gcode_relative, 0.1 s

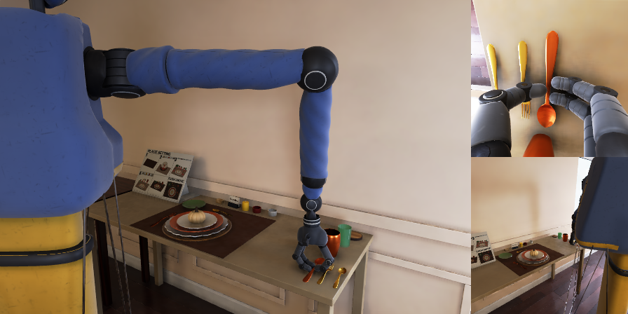R 136 -870 4, -4 -7 -100, 59 80 -8, 5, tips 0 -16 158, 15 12 160, -15 11 160. Base. Camera -981 -546 676, 98 -3 -21, -3 -100 0

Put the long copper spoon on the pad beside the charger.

G91 G1 X0.4 Y-0.1 Z2.5 A0.0 B0.0 C0.0 S0.0
